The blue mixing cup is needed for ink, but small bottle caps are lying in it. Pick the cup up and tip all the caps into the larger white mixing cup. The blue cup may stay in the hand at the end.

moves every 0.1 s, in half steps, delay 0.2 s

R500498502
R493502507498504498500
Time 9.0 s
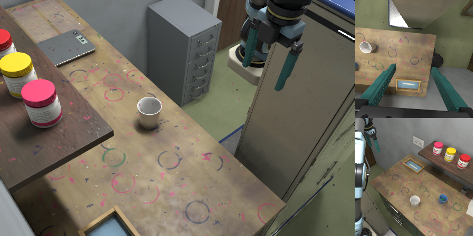C549 R555625389500600500565500424080e561589474

R480506517495510495500
R467510528492516489500
R458512536490522485500
R453516540490526483500
R449520543487528481500
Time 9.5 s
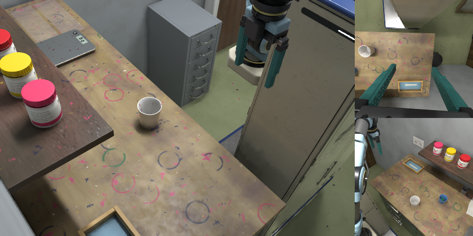C549 R549627393506600495557493418080e560587480

R447522545487530479500
R448524547487530479500
R445526545487530481500
R447526545487530481500
R447526545485530482500
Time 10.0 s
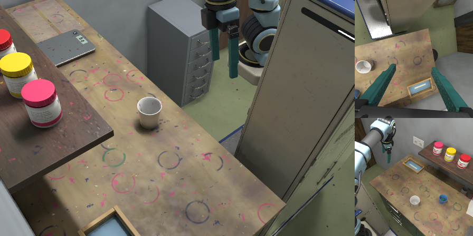C549 R537632403519597482533476409080e564583494

R449528545485528482500
R447528545487528481500
R447530545487530481500
R449530545487530481500
R449532545487530479500
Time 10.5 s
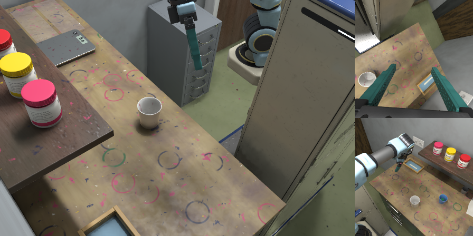C549 R522640415528589463502461408080e568581502

R447534543487530479500
R447534543487530481500
R447534543487530481500
R449534543487528481500
R449536541487530481500
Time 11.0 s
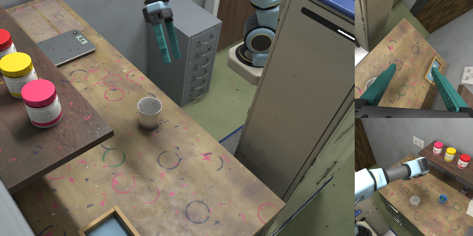C549 R506650428530576443466453419080e565582506

R449536541487530481500
R447536543487530481500
R447538541487530481500e456516534
R447540539487530481500
R447540541487530481500
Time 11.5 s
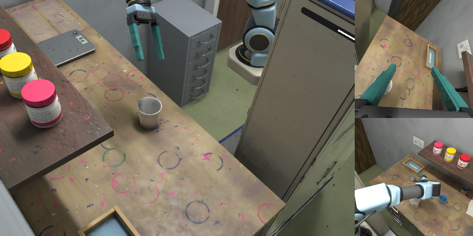C549 R492660440524563426437453439080e556584512

R449542539487530481500
R447542539487530481500
R446542537487530481500
R446544537485530480500
R446546535485530482500
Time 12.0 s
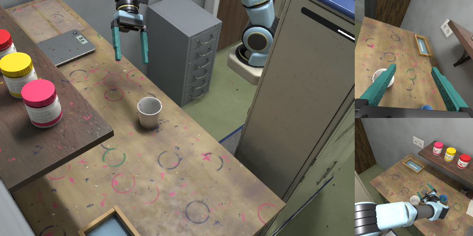C549 R477672450512550414415460465080e544590522

R446548535487530481500
R446548533487530481500
R446548531487530481500
R447552527487530481500
R447554525487530481500
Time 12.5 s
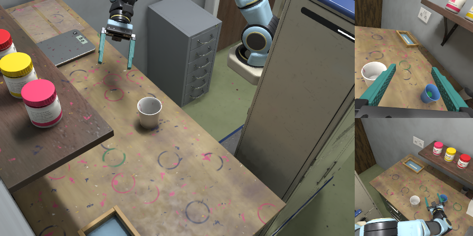C549 R464684459497539408404473492080e532599531

R447556523487530481500
R448556519487530481500
R453556512490528483500
R461550507490524485500
R468544500493516491500
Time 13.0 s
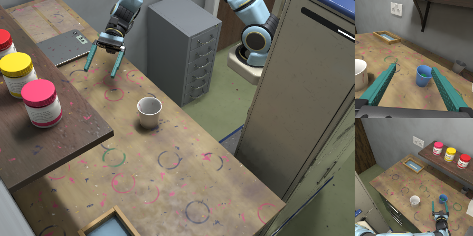C549 R448701466475530408403493524080e520612540

R475536497
R486522498500502500500
R494508501
R500500500
hold
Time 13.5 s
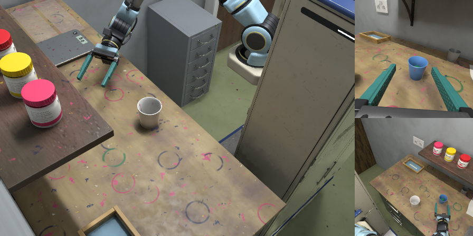C549 R441711466468527409406500533080e513622542

hold
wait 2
R502496500
hold
hold
R500500498
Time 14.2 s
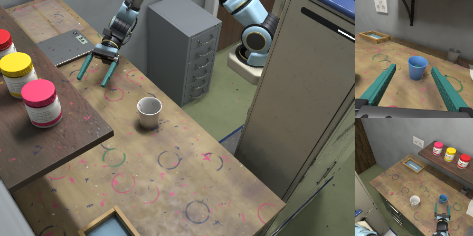C549 R441710466468527409406500533080e513622542

R493514491
R485530480
R477542467
R472546453
R470544443
R472538439
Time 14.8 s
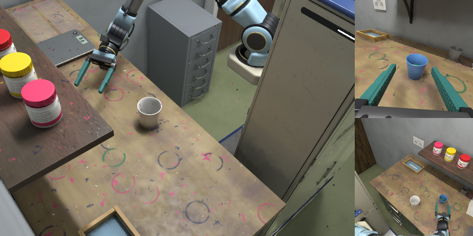C549 R439715463468528409406500533080e508627541

R476528443
R481520450
R487512461
R492508471500500500497
R494502483
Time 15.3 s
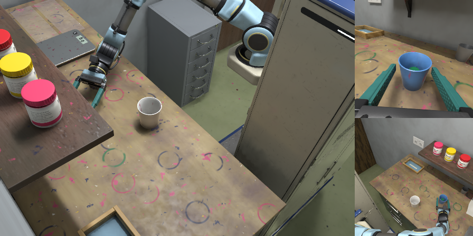C549 R431726447468527409406500533080e499639534

R496502488
R499500496500502500497
hold
R502498502500500500497
R502498500
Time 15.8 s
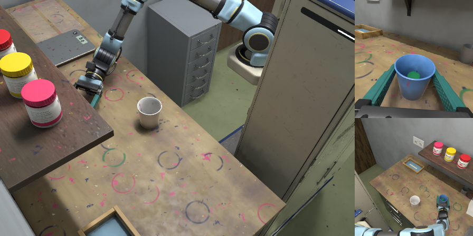C549 R429728442468528409406500533074e498641531

R502498500500500500497
hold
R500498500500500500497
hold
R502498500500500500497
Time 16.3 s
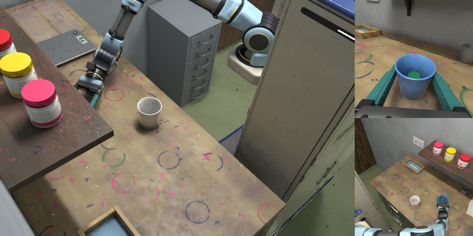C549 R429728442468528409406500533068e498641531

hold
hold
R500496500500500500497
R500482500
R502464500
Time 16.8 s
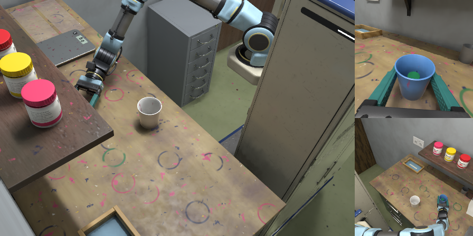C549 R429727442468528409406500533063e498641531

R502444502
R502430500
R502436500
R502452500
R500474500
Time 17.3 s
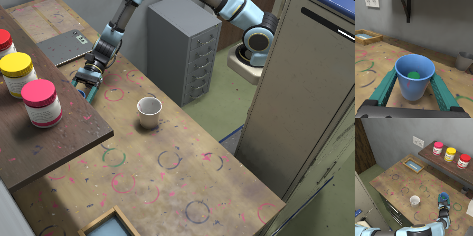C549 R429717442468528409406500533062e502633531

hold
R502498500
hold
R504496499500498502500
R514494498501494508500
R530492498502490516500
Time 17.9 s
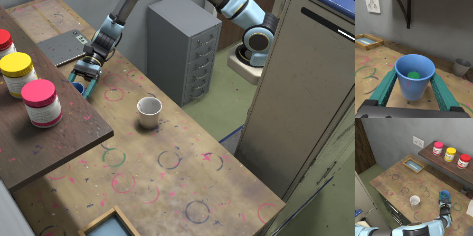C549 R429710442468528409406500533062e504628530

R544492498503484526500
R554492499506480529500
R558492498506478531500e513484504
R560494496504478532500e510486503
R560496496504478532500
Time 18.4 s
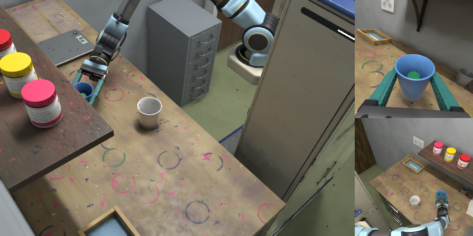C549 R438709442474525407404483522062e506626532

R560496498504478532500
R560496498504480532500
R560496496504478532500
R560494496506478531500
R558494498506478531500
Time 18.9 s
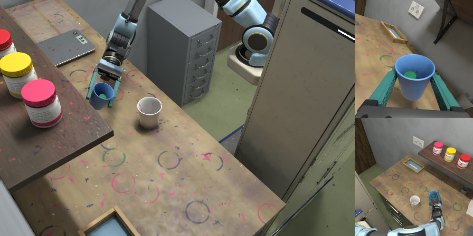C549 R454708441485524404411454502062e509623534

R558494498504478532500
R558492496504478532500
R552488495504480534500
R542486495504482534500
R526486497502486534500
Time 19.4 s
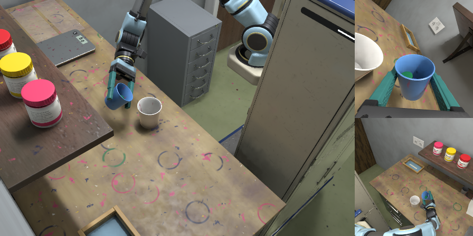C549 R469707440497526403430430483062e513618535

R516490498501488536500
R512492498499488536500
R514492498499488536500
R514494498499490536500
R512496500499490536500
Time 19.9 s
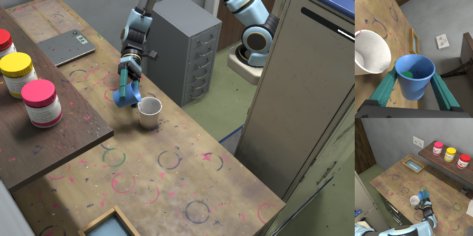C549 R476704439501528404460412474062e516615536

R512496500499490536500
R514496498499490536500
R516496498499490538500
R514498500501488538500
R514498502501488536500
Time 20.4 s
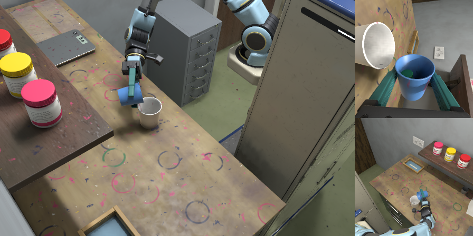C549 R480703439501527404495404473062e517614538

R516498500499490536500
R516498500499490536500
R514500502499490536500
R514500502499490536500e505498505
R514500502499490536500e505498505
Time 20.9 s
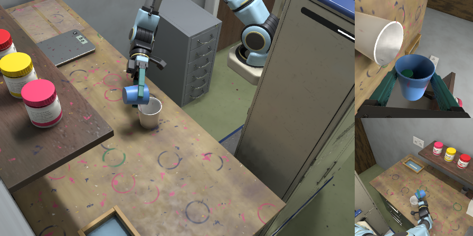C549 R483703439501528404531409474062e519614541

R514500502501488536500
R515500504501488536500
R515500504499490538500
R515500504499490536500
R511500505500492530500
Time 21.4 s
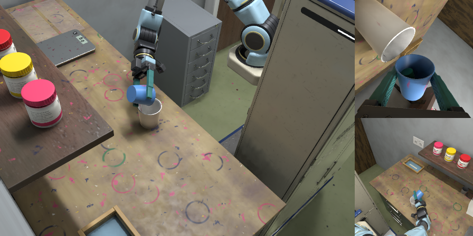C549 R487703439502528404563425479062e520614543

R508500503499494522500
R506498501500496512500
R502498500
R500498500500500502500
hold
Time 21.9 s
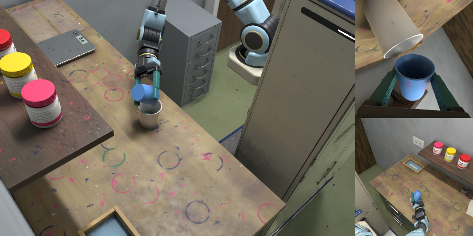C549 R490704440501528404581443485062e520615546

hold
R484484500500504486500
R464472499501508474500
R443470499500508468500
R429476499499510464500
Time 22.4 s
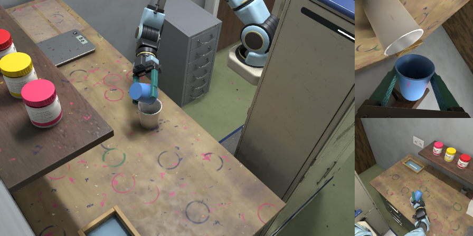C549 R487701440501528404577438483062e521614545

R427484499501510462500
R439492498501512460500
R466496498501516449500
R490496499501520433500
R500496500501524415500
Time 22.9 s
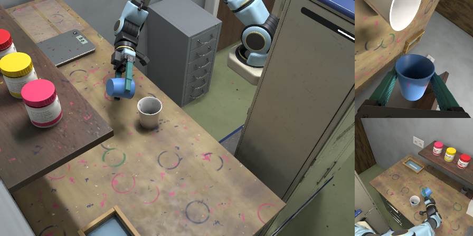C549 R470697440501528404548415476062e518614539

R502498500501528403500
R502500500503530397500
R502500500503530397500
R502498500503530397500
R500498500503530397500
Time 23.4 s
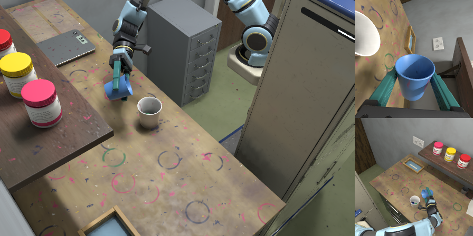C549 R470697440501528404462411474062e518612534

R500498500501530397500
R500498502501528403500
R502498500502522421500
R502498500500516441500
R500500500500510468500
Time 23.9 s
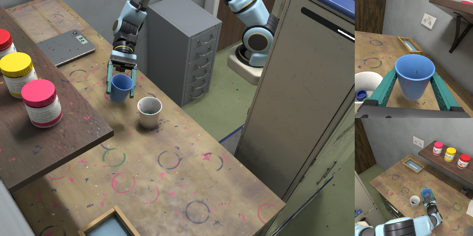C549 R470697440501528404404473491062e518610529

hold
hold
hold
R502498502500500500500
hold
hold
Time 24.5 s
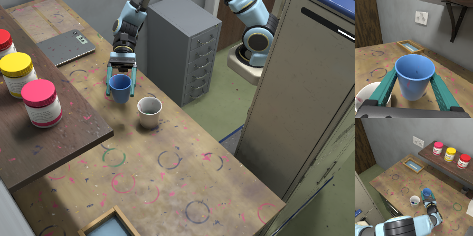C549 R470697440501528404400500499062e518609528

hold
hold
hold
hold
hold
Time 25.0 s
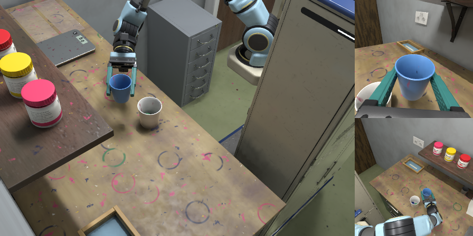C549 R470697440501528404400500499062e519609528

hold
hold
hold
hold
hold
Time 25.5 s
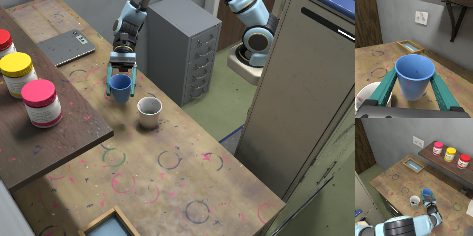C549 R470697440501528404400500499062e519609528

done
